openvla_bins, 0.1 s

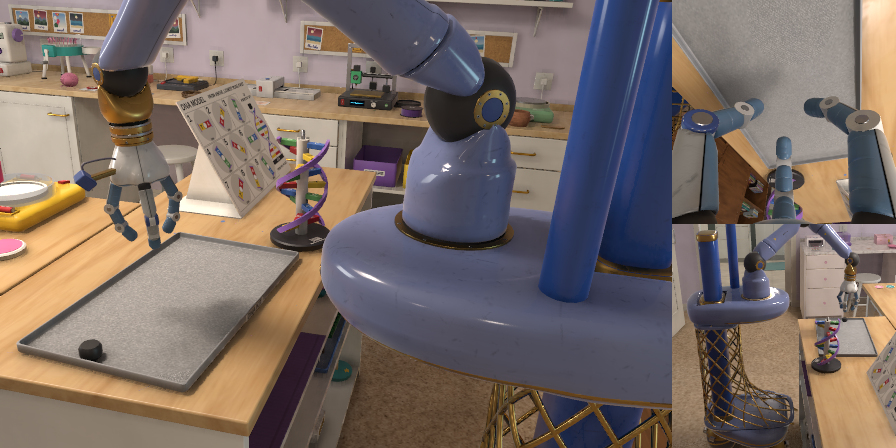R -294 13 901, 4 91 41, -42 -36 83, 47, tips 0 -32 147, 27 16 147, -27 16 146. Base. Camera 1270, 4 -92 -38

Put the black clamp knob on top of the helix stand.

121 141 115 127 116 126 84 128 128 128 128 128 128 128 128 128 128 128 128
